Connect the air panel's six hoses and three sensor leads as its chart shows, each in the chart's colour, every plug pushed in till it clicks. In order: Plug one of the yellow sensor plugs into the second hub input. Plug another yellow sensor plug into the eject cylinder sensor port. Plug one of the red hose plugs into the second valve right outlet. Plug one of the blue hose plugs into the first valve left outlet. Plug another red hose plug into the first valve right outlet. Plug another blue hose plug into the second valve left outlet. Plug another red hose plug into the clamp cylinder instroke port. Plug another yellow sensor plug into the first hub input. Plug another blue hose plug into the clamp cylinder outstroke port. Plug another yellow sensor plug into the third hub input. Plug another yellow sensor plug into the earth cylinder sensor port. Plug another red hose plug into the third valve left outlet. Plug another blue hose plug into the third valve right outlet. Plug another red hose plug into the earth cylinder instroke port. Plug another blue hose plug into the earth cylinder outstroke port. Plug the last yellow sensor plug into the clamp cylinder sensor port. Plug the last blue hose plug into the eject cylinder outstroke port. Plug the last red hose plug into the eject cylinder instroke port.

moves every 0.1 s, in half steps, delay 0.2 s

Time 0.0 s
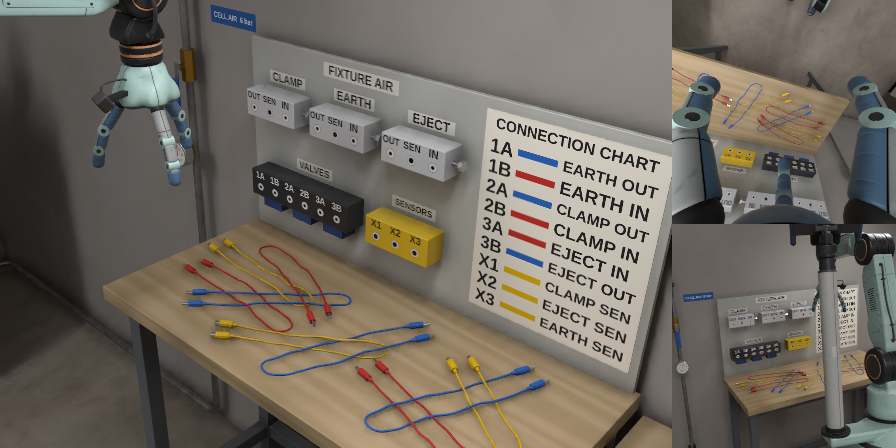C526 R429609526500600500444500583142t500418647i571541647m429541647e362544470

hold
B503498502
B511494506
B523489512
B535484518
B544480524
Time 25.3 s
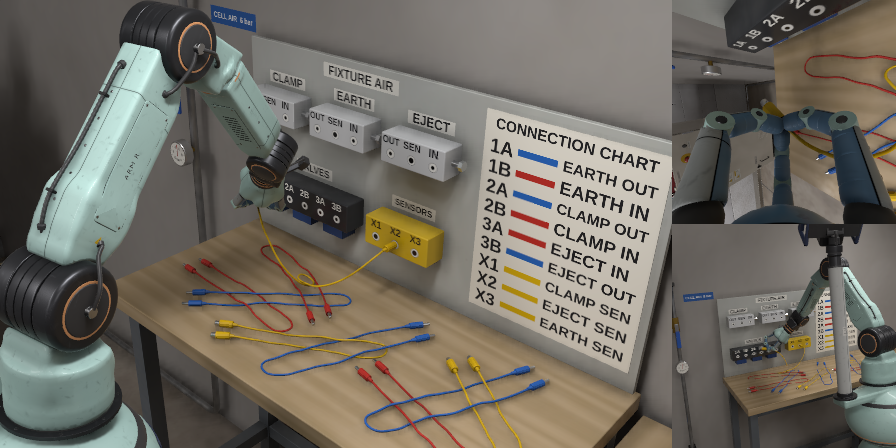C526 R463665609484567573490572431001t500491630i508502633m491502633e440559514

R582446417504542516500
R586446418502544514500
R589446420502544514500
R589450426502542514500
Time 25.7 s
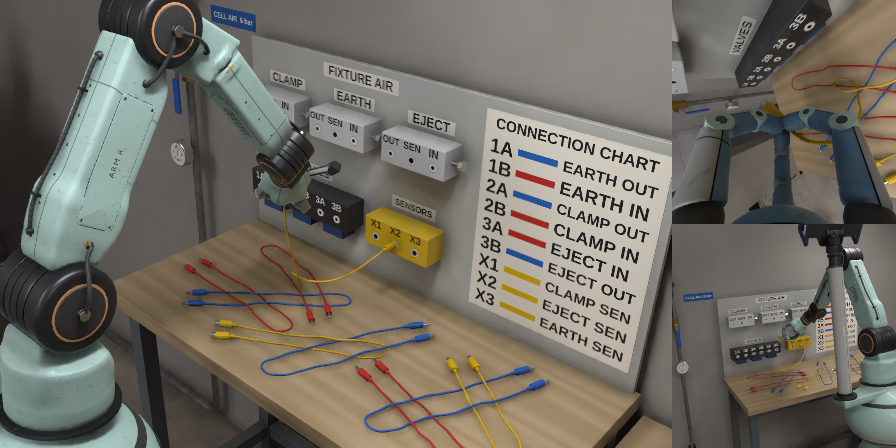C526 R481653591501564577461571441001t500491630i508502633m491502633e437551500

R594450433504542514500
R600452445504542514500
R600456459502538512500
R596462478501532510500
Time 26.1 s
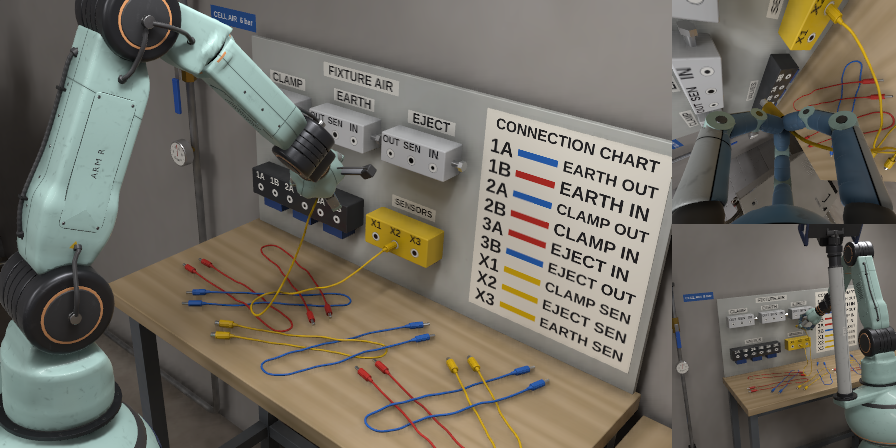C526 R498643578516563576441568456001t500491630i508502633m491502633e434547491

R581472500501522506500
R567484520501514504500
R553492534
R535498534
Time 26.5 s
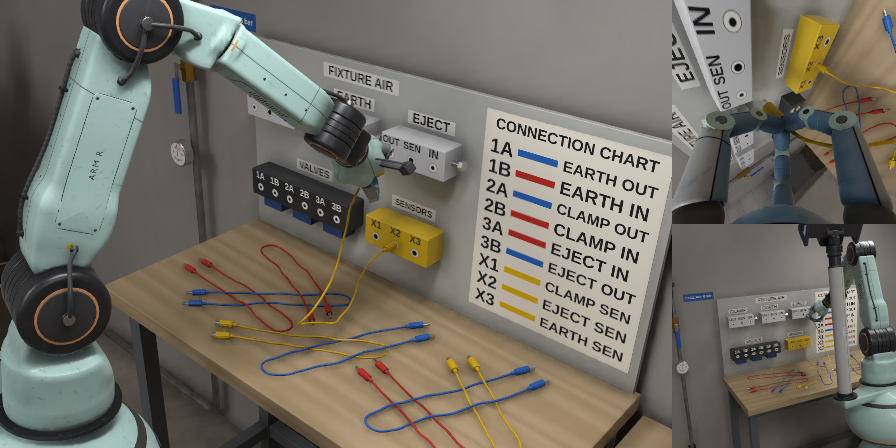C526 R517636574526563573429564470001t500491630i508502633m491502633e439549492

R516500518
hold
hold
hold
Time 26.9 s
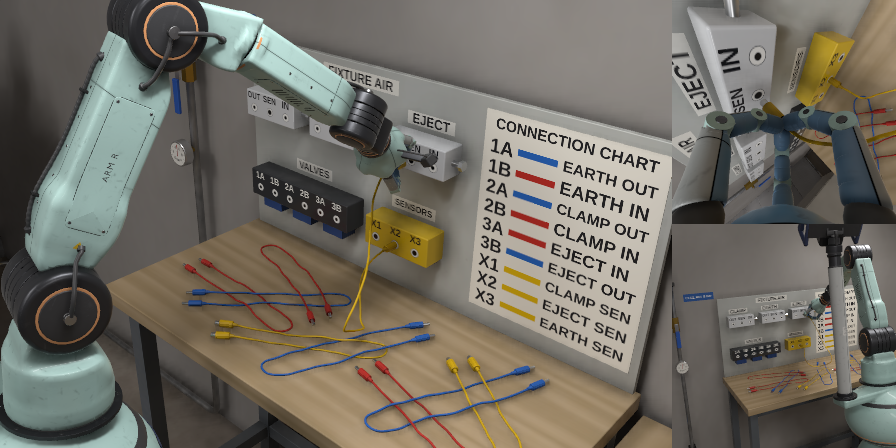C526 R524636580527564572428563471001t500491630i508502633m491502633e443551495

R506496503498500502500
R515494504496500502500
hold
hold
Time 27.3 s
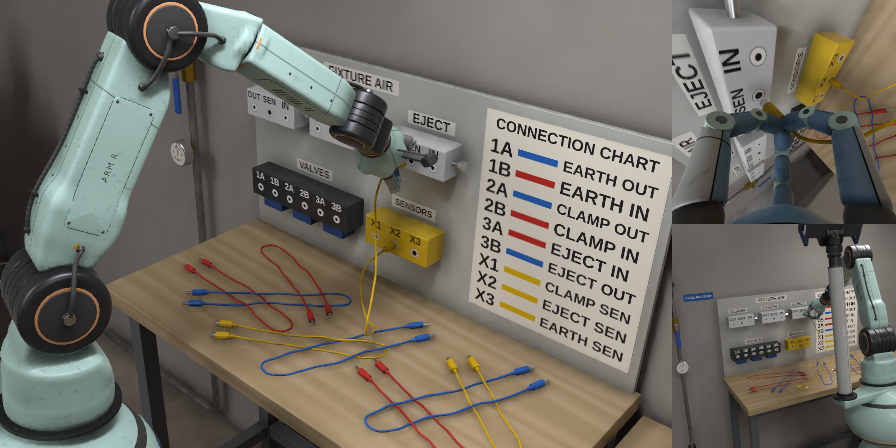C526 R525635580527565571428562471001t500491630i508502633m491502633e444552495

R500498500500500500500
hold
hold
hold
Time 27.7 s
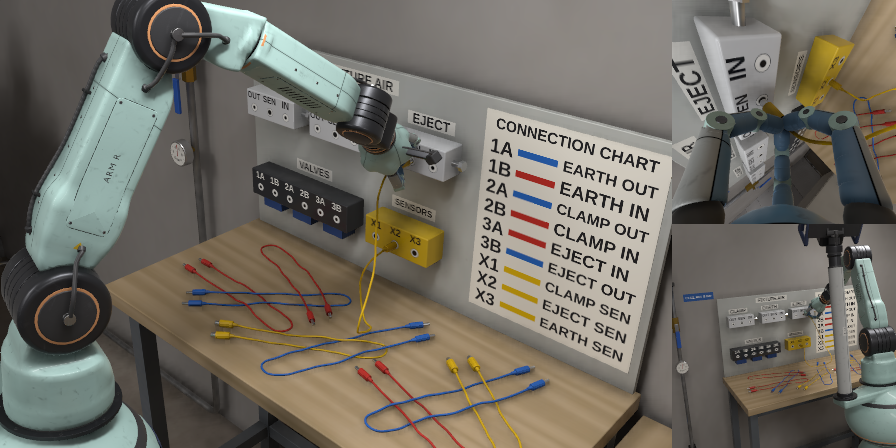C526 R525635580527565571427562470001t500491630i508502633m491502633e444552495

hold
hold
hold
R501502504
R503504508
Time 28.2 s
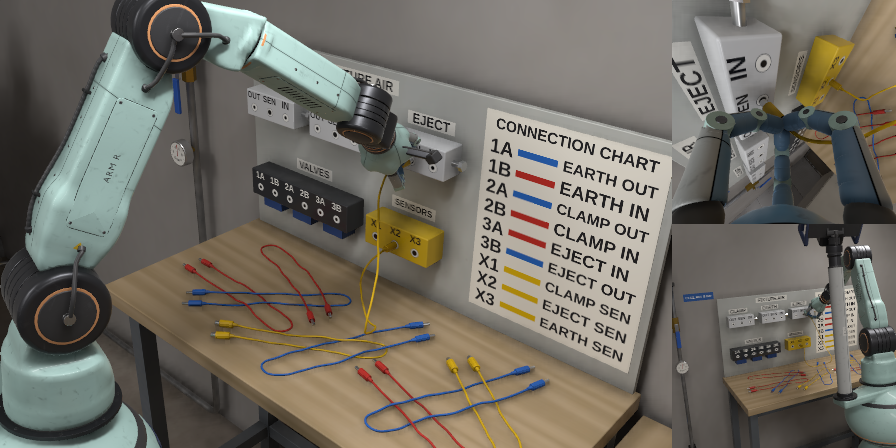C526 R525635580527565571427562470001t500491630i508502633m491502633e444552495

R503506510
R501506510
R503502508
R505500505
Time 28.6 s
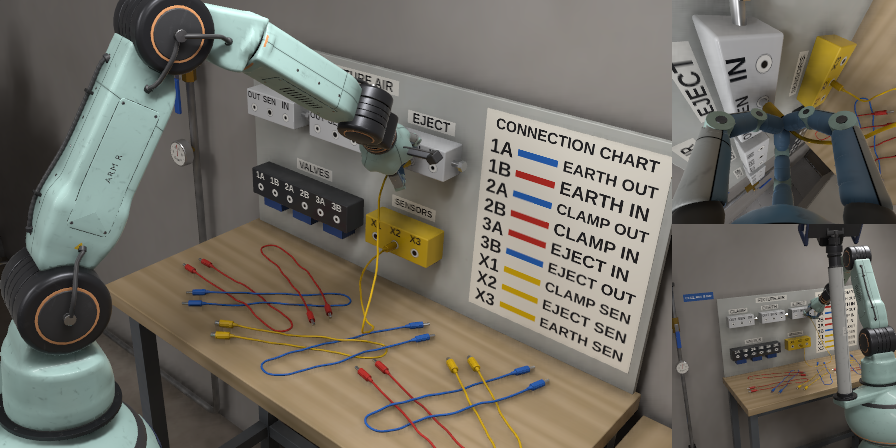C526 R526636582527565571427562470001t500491630i508502633m491502633e445553497

R504500503
hold
hold
R507500505
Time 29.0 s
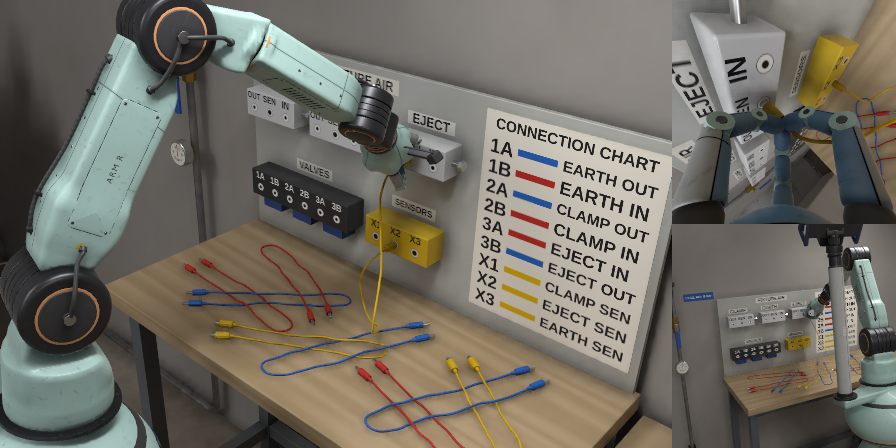C526 R526636582527565571427562470001t500491630i508502633m491502633e445553497

R509500507
R509500509t500503499
R509500509
R514500512
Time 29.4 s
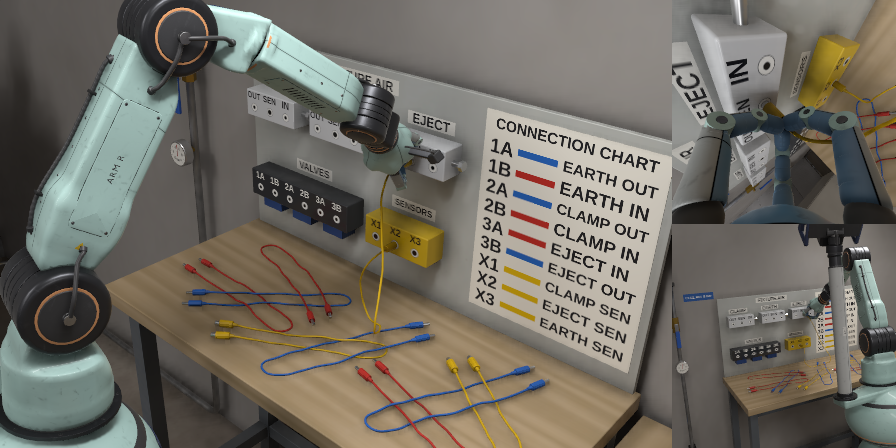C526 R527636583526565571427562470001t500492630i508503633m492503633e446554497

R516502516m511495492
R516502518
R516502516t500502499i488494492
R518502518
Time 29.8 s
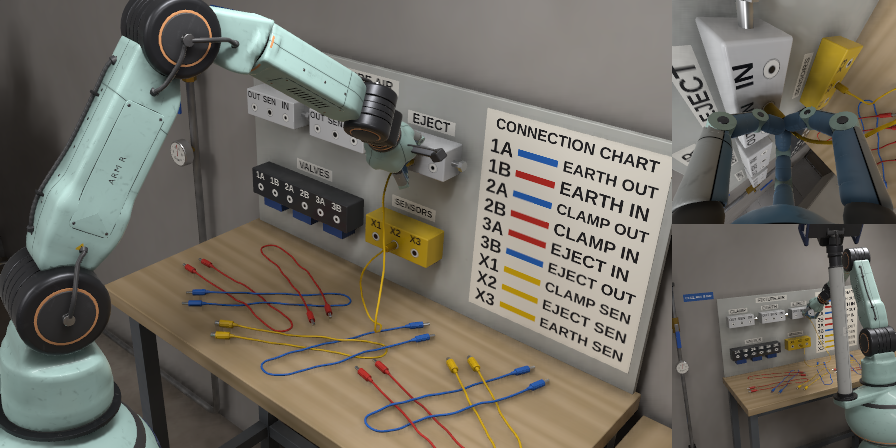C526 R528635584526565571427562470001t500493629i508504633m491505633e447555498

R519504520m511493493
hold
R516504518
R509504511
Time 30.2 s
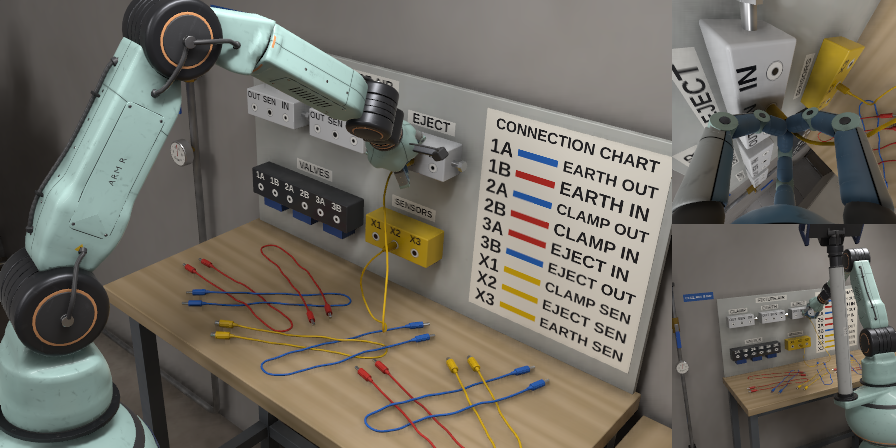C526 R528635584526565571427562470002t500495629i508506632m491507632e448555498

R502504502
R498504498
R495504495
R498502496
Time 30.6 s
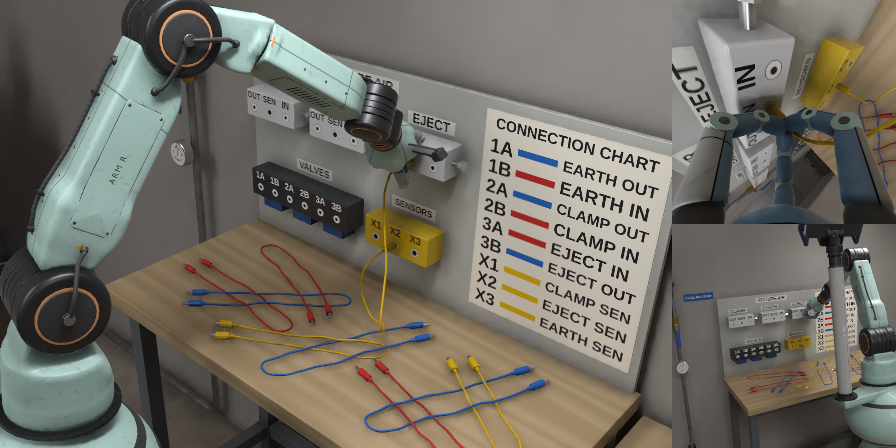C526 R528635584527565571427562470001t500493630i508503633m492504633e446554498

hold
Rm512495492
hold
hold
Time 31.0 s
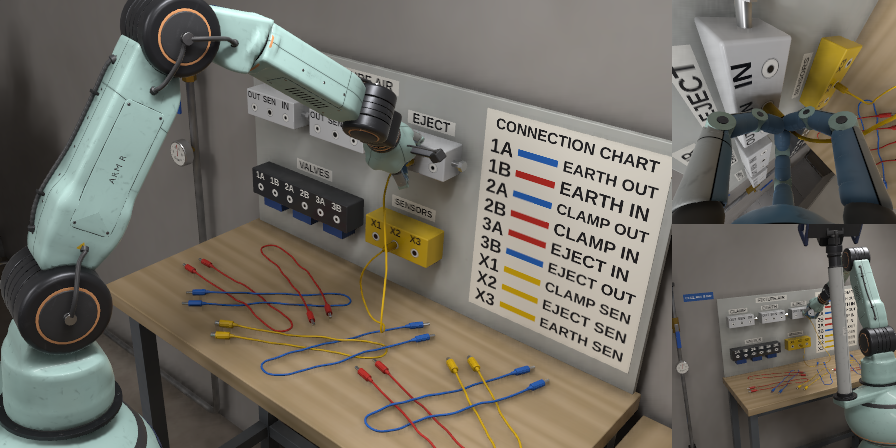C526 R527636583527565571427562470001t500492630i508502633m491503633e446554497

Rt500502499i491497494m509497494
hold
Rt500499500i494499495m506499495
Rt500494502i502503498m499503498
Rt500491502i507506499m493506499
Rt500491502i508507499m493507499
Rt500493502i507506501m493506501
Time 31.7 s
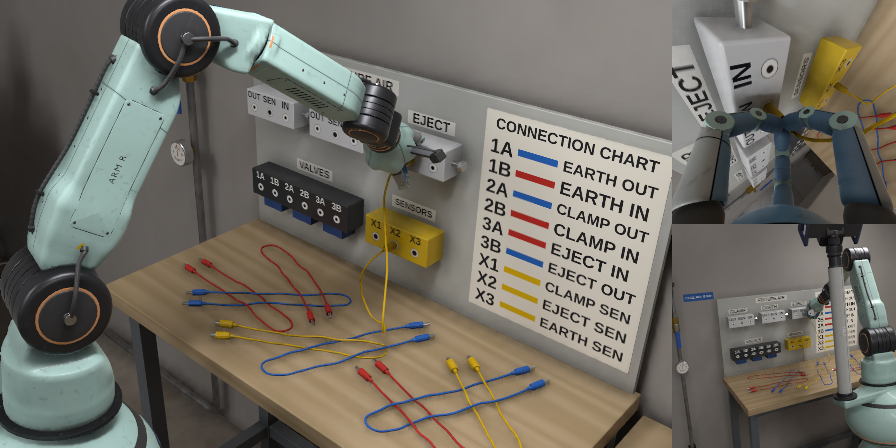C526 R527636583527565571427562470010t500486632i511505632m489506632e446554497

Rt500496501i504503501m497503501
Rt500499500m499501500
R498498496
R487484474t500501500
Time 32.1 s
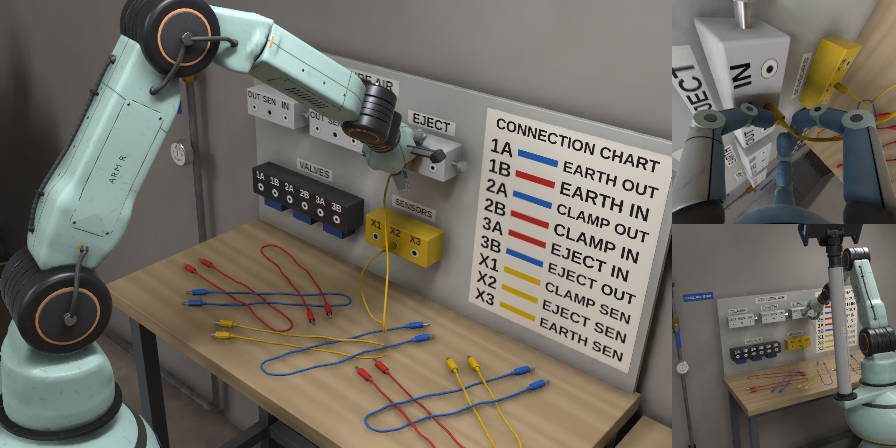C526 R527636583527565571427562470021t500481633i516510633m484510633e446554497

R473468445500504502500
R451470430503516506500
R430482428503530510500
R413500437501540508500
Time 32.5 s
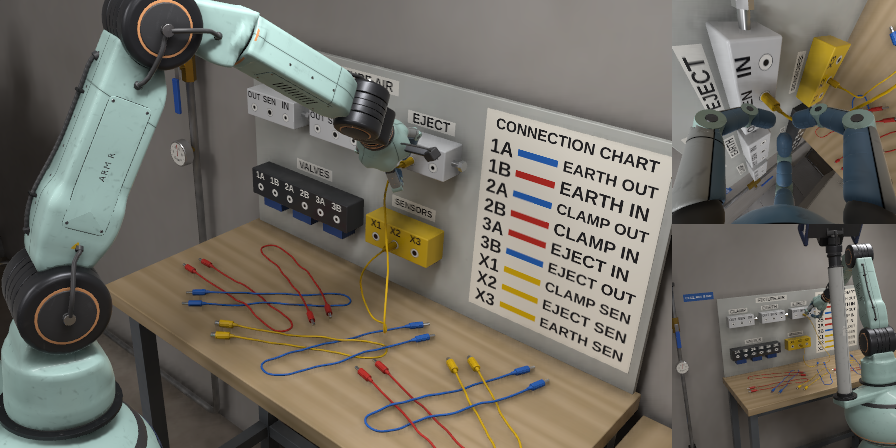C526 R522631573529565570425561475021t500482633i516510633m484510632e438548491

R405518448494542503500
R403538464483536494500
R407552482474530487500
R417568499470528486500
